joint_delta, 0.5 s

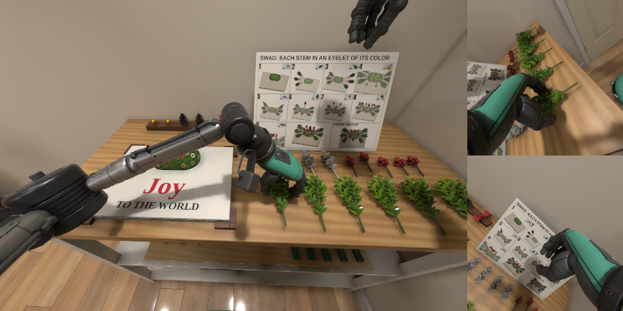R joints 108 45 -44 90 68 -101 24, 600 -241 1121, 9 2 -100, 98 16 9, 22, tips 15 29 125, 21 65 125, 4 66 125, -12 66 122, -28 68 109. L joints 82 22 -67 108 77 -72 -14, 435 -101 830, 5 -1 -100, 2 100 -1, 45, tips 15 -18 124, 24 -77 125, 6 -80 125, -10 -41 62, -21 -39 58. Torso joints 131. Base. Head 2 28. Camera 214 2 1167, 72 3 -69, 3 -100 -1

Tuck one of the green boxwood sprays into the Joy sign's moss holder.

Rt500500500i500500501m500500500r500500500l500500500 L536486530496534462517484t501483497i499508499m500510498r500499494l500499495
